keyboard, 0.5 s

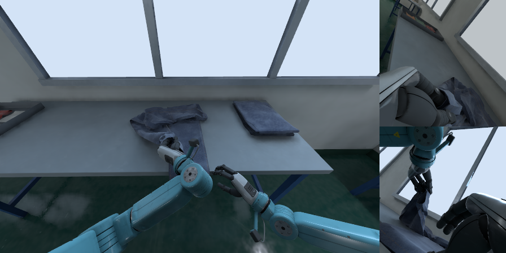R 114 485 252, -65 55 52, -30 -82 49, 41, tips 15 19 124, 21 75 126, 4 75 126. L -67 371 362, 10 24 96, 98 -17 -6, 0, tips 16 -39 125, 21 -52 126, 6 -48 126. Base. Head 0 40. Camera 537, 0 64 77, 100 0 0

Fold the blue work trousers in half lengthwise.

R> x1 L> d10 f9 s5 e6 j16
